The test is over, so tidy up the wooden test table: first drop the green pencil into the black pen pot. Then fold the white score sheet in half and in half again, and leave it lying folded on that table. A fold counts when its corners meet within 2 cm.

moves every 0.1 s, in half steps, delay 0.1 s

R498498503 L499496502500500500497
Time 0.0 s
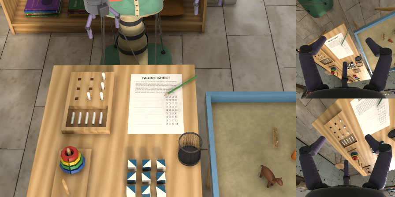C552 R450756532500600500600500498102e416664607 L541759561500600500600500497102e545651636

R496502505498500499497 L494502498500504500500
R494510505500500497491 L489514492500508500490
R487524510499500494500 L480532480500518500500
R480540513500500493487 L469550467500528500482
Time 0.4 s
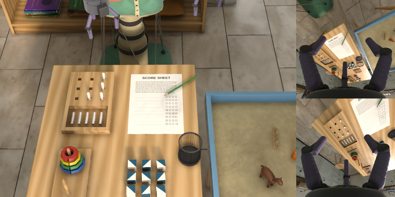C552 R450757532501600500600499498095e415664607 L540760560500600500600500495102e545651635

R474554518500500490500 L460566456500536500500
R470564520500500487491 L456576448498542499474
R469568522501500486500 L452582444498546499500
R468570523499500484492 L450584443498548499479
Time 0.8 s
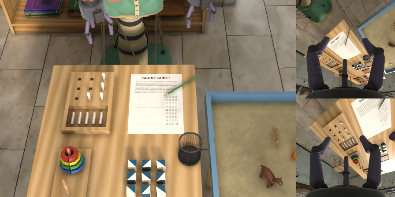C552 R446766535506600500600494498079e412665607 L535771553500600501597500476080e544656624

R468570523498500486500 L450586443497548500500
R468572523498500486491 L451586442497548500490
R469570522500500487500 L451586442499548502500
R469570522501500486490 L450586440499548502491
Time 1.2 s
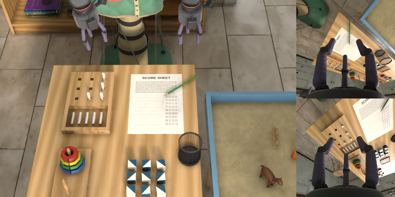C552 R441778538514599500599486498064e406668606 L527785544500600501587500451059e541665611

R469572522501500486500 L450590443498548499500
R467576525499500484492 L452596444498548499494
R467574525498500486500 L457596451497542500500
R469568522498502486494 L464594458497536500500
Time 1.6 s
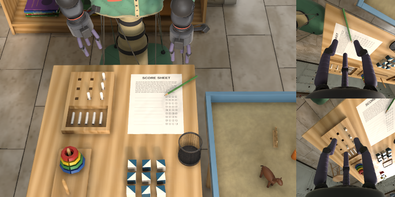C552 R436790541522598500598478498050e401672604 L519800534500600501571500430047e536677598

R473564523500500487500 L473590470497526500500
R475560521498500489494 L481588479498518499500
R476556519500500490500 L490588487498510499500
R477554518500500490496 L495586494
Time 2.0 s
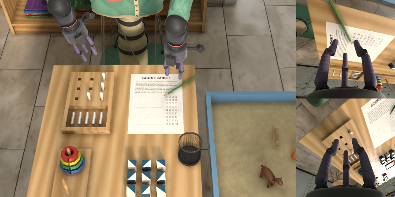C552 R432801544529596499596471498039e396677602 L515815529500600501560500420047e532690589

R479548515500500490500 L498578499499502502500
R482540514499500492500 L499566502
R486526509 L500544503
R492512507 L500524503
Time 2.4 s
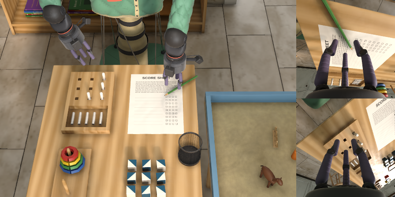C552 R429809546534594499594466498036e392683600 L514828528500600501559501419047e532700584

L500506503498500499500
hold
hold
hold
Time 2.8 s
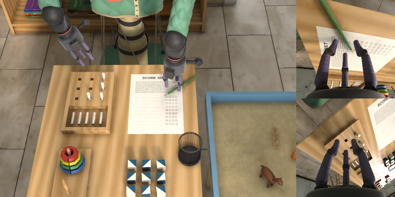C552 R428810547534594499594466498036e391684600 L514830528500600500559500419047e531702583

hold
hold
R500494503 L500496503
L500494503
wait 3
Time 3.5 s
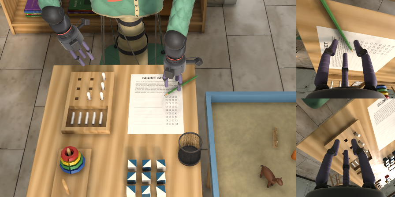C552 R428810547534594499594466498036e391684600 L514830529500600500559500419047e531702584

L500496503500500500494
L499498502
L500502500
L498506499
L500510497
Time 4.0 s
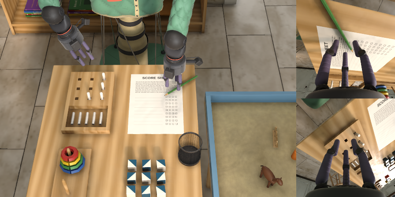C552 R428810547534594499594466498036e391684600 L514830529500600500559500419041e531702583

L500510500
L500510500
L500508500
L499508502
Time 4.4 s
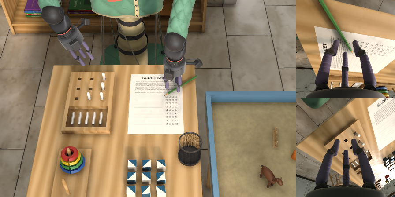C552 R428810547534594499594466498036e391684600 L514832528500600500559500419041e531704583

L500510503
L500510503
L500510503
L500510503
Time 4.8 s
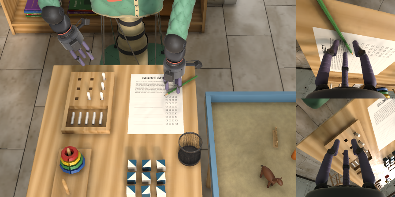C552 R428810547534594499594466498036e391684600 L514834528500600500559500419041e531706582

L500508503
L502508501
L500508500
L500510500
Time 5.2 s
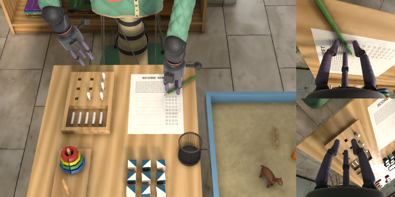C552 R428810547534594499594466498036e391684600 L514836528500600500559500419041e531707582

L500496503
hold
hold
hold
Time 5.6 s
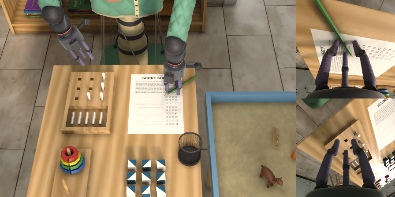C552 R428810547534594499594466498036e391684600 L514836528500600500559500419041e531707582

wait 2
L499496502
L499496502500500500490
L499496502500500500490
L500496500500500500460
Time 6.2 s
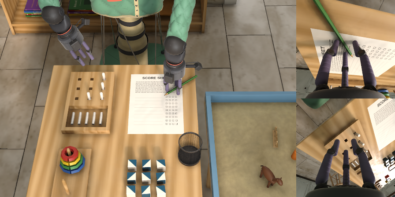C552 R428810547534594499594466498036e391684600 L514836528500600500559500419041e531707582

hold
hold
L500496503
hold
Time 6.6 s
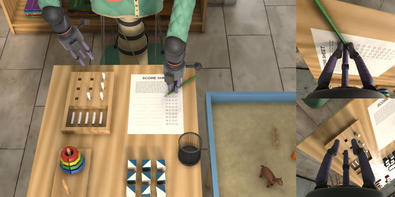C552 R428810547534594499594466498036e391684600 L514836528500600500559500419014e531707582

hold
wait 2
L499478502
L500454500
L500422493496500502500
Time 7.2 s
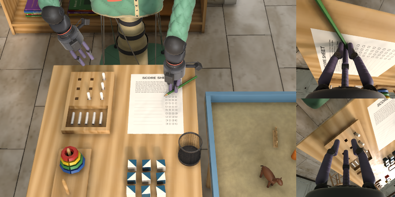C552 R428810547534594499594466498036e391684600 L514835528500600500559500419014e531707582

L501400486494498505500
L501388461487494510500
L504386438480490517500
L503392415473486523500
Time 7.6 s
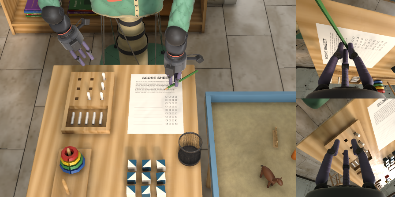C552 R428810547534594499594466498036e391684600 L514822526498600497560499420014e532697586

L504396404468484526500
L506398398465484527500
L507398396463482527500
L508402394463482527500
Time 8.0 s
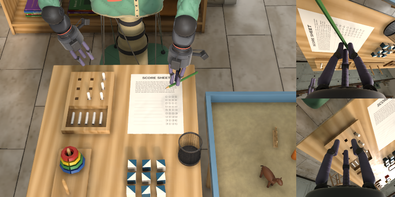C552 R428810547534594499594466498036e391684600 L515806511486597481566495425014e535690589

L507412396463482527500
L507420393463484527500
L507430393463484527500
L507440393463482527500
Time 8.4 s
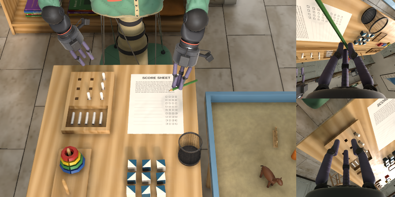C552 R428810547534594499594466498036e391684600 L516790492474587458575491435014e538688590

L507448393463482527500
L508456394463482527500
L508464394463482527500
L507470396461482529500
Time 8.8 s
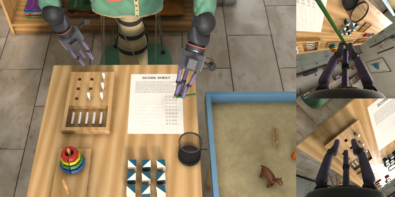C552 R428810547534594499594466498036e391684600 L517783477468575442582491443014e539693588

L507474396461482529500
L507476396461482529500
L509476397463482527500
L508478399464482525500
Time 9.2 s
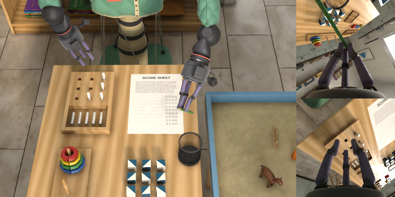C552 R428810547534594499594466498036e391684600 L518779460464556426588494453014e538705584

L506480408467484525500
L505482426472488521500
L502486450478490516500
L499490474
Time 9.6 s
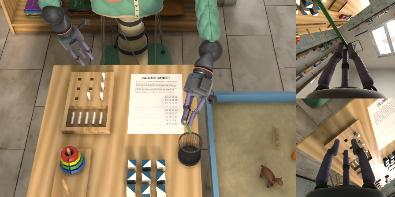C552 R428810547534594499594466498036e391684600 L520776442465535413592499462014e532727578

hold
L497496500
hold
hold
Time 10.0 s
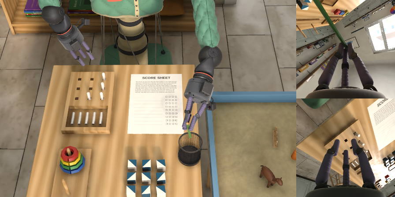C552 R428810547534594499594466498036e391684600 L520775440466531411593500464012e531730578

hold
hold
L500512513
L503530517e503520500
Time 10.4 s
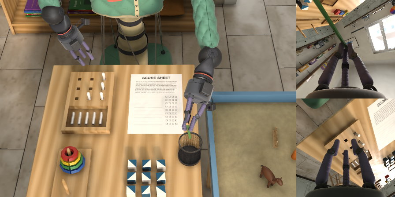C552 R428810547534594499594466498036e391684600 L520775440466531411593500464012e531731578

L505554524e505530504
L507566528
L507576530
L509576532
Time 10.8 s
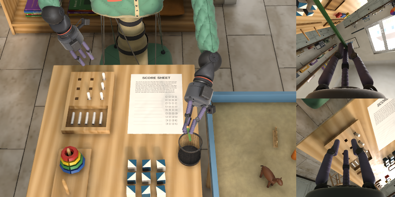C552 R428810547534594499594466498036e391684600 L521784442466531411593500464012e532733578

L507576530
L509576529
L508564526
L505548521500502500518
